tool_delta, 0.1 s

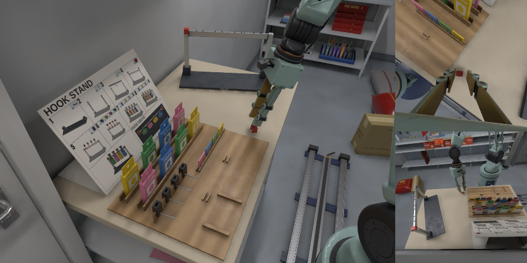R 224 612 817, -25 97 0, -7 -2 100, 38. Base. Camera 1529, 1 64 76, 100 -1 0

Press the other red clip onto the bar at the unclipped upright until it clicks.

R496497508501499500500 B500500500
